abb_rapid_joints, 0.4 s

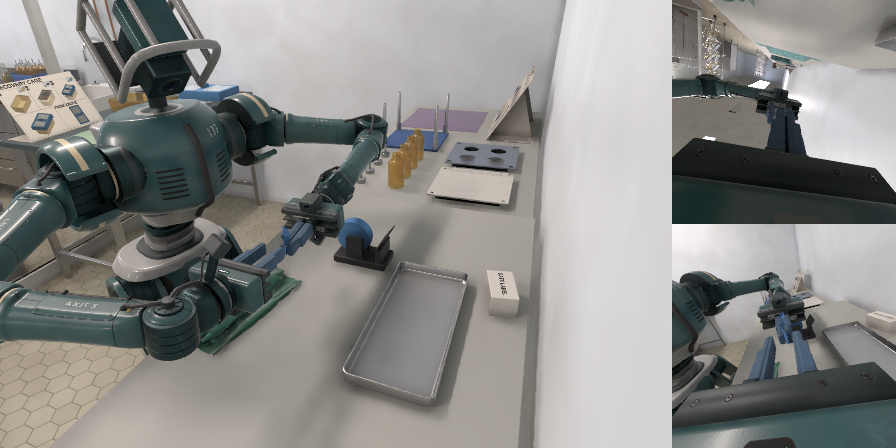R joints 86 53 -92 88 -4 67 -95, 461 -106 1070, -22 97 -7, 97 23 0, 25. L joints 82 45 -93 117 -47 3 128, 444 -44 1045, 26 -96 -12, 97 26 0, 2. Torso joints 357. Base. Camera 933 -485 1440, -57 67 -48, 77 63 -5
T_ROB_R: MoveAbsJ [85.7,52.9,-92.2,87.9,-4.4,67.5,-94.6], vmax, fine, tool0;
T_ROB_R: g_MoveTo 25.0;
T_ROB_L: MoveAbsJ [82.0,45.0,-92.7,116.8,-47.1,3.2,128.3], vmax, fine, tool0;
T_ROB_L: g_MoveTo 1.6;
Set_torso [356.7];
Set_base [0.0,0.0,0.0];

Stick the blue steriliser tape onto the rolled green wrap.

T_ROB_R: MoveAbsJ [80.6,50.1,-89.7,87.9,0.1,67.1,-99.0], vmax, fine, tool0;
T_ROB_R: g_MoveTo 26.2;
T_ROB_L: MoveAbsJ [82.1,45.0,-92.7,116.9,-47.1,3.2,128.3], vmax, fine, tool0;
T_ROB_L: g_MoveTo 3.7;
